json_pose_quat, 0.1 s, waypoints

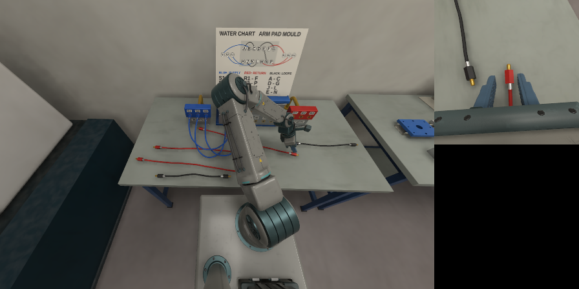R 444 -283 865, -16 -55 -82, -96 27 0, 34. Base. Head 0 55. Camera -4 150 1538, 57 0 -82, 0 -100 0
{"arm": {"position": [0.444, -0.283, 0.865], "rotation": [0.240, 0.575, -0.761, 0.179], "gripper": 0.034}, "base": [0.000, 0.000, 0.000], "head": [-0.001, 0.961]}

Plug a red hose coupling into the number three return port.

{"arm": {"position": [0.438, -0.290, 0.844], "rotation": [0.239, 0.576, -0.761, 0.179], "gripper": 0.033}, "head": [-0.002, 0.947]}
